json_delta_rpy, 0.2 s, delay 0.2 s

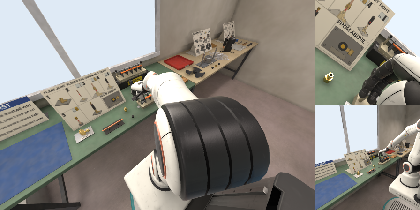R 491 -151 122, 10 -5 -99, 99 -1 10, 28, tips 21 42 177, 34 91 178, 9 91 178, -14 57 93, -30 56 85. Base. Head -41 48. Camera 0 105 669, 50 -44 -74, -66 -76 0

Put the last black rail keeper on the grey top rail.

{"arm": {"position": {"x": -5.5, "y": 26.7, "z": -26.4}, "rotation": {"roll": 0.9, "pitch": 1.4, "yaw": -0.2}}}
